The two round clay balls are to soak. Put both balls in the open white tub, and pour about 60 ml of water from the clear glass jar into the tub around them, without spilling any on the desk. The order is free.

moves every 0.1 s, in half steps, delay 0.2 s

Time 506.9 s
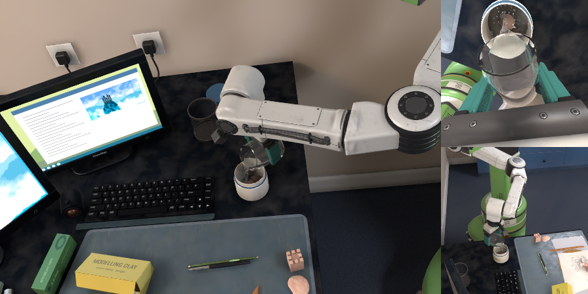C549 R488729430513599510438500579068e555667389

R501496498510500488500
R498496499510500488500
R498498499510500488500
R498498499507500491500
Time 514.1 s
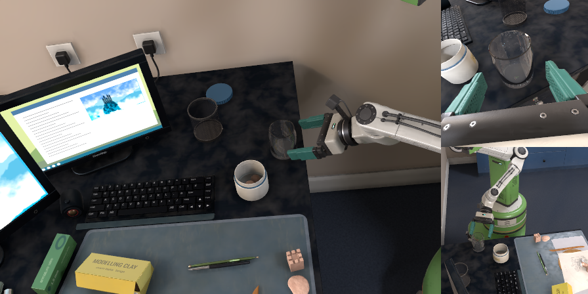C549 R510737445418547533537499593094e610671372

R528444489490500476500e456372486
R519454493493500479500
R512468495496500486500
R507482498
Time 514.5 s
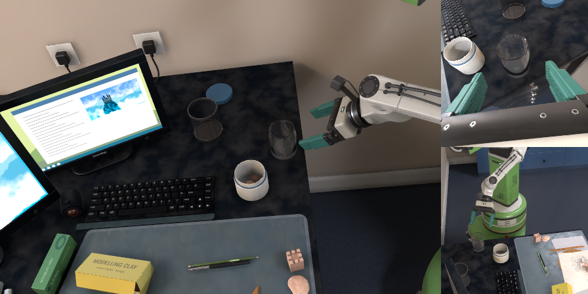C549 R516725443427561529537499593094e602646368

R502492499499500498500
hold
hold
hold
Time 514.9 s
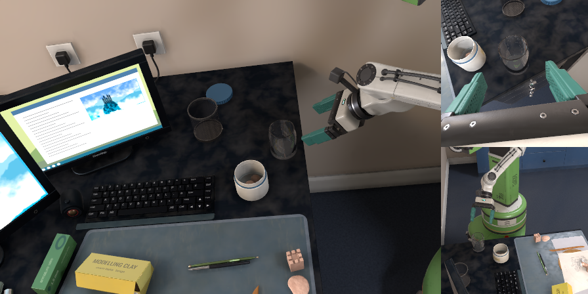C549 R517723443429564529537499593094e600640369

R500500500
hold
hold
hold
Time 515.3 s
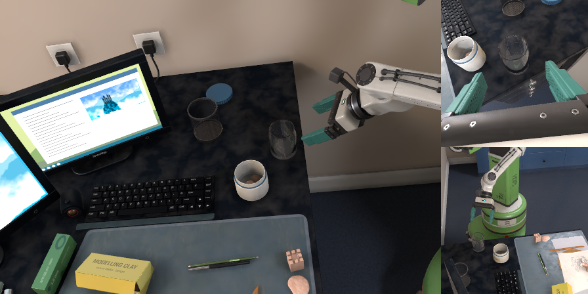C549 R517723443429564528537499593094e600640369

hold
hold
hold
hold
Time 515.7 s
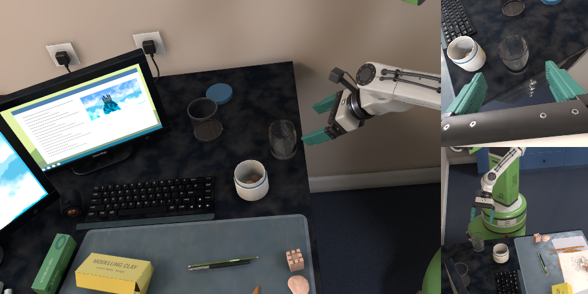C549 R517723443429564528537499593094e600640369

hold
hold
hold
hold
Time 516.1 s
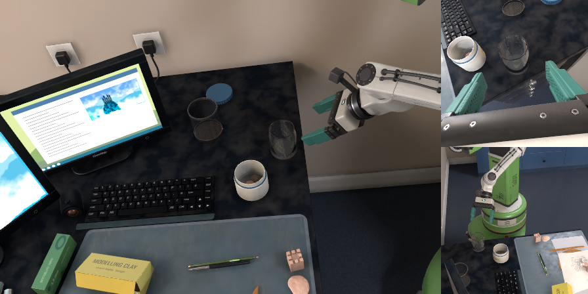C549 R517723443429564528537499593094e600640369

done
